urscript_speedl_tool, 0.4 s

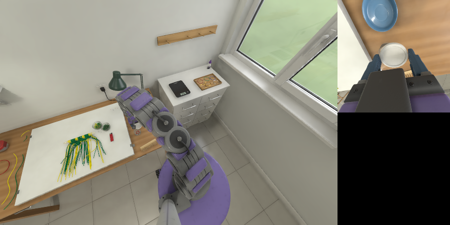R -269 882 448, 1 100 0, 92 -1 39, 69. Camera 981, 0 84 55, 100 0 0

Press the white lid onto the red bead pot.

speedl(in_tool([0.009, -0.055, -0.008, 0.00, 0.00, 0.00]), a=5)
rq_move(94)
